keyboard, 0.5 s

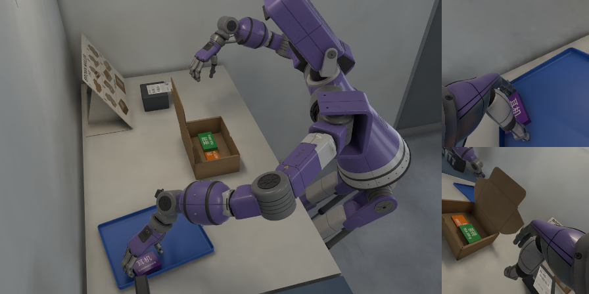R -68 858 1472, -13 98 -11, -74 -18 -65, 55, tips 15 12 125, 21 82 125, 4 82 125, -12 82 122. L -228 1039 729, 0 100 0, 83 0 56, 89, tips 14 5 124, 21 -99 126, 4 -99 126, -13 -99 122. Base. Camera 1063, 0 64 77, 100 0 0

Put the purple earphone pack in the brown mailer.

R> x1 L> x11 thumb 1 -6 0 index 0 6 0 middle 0 7 0 ring 1 8 0
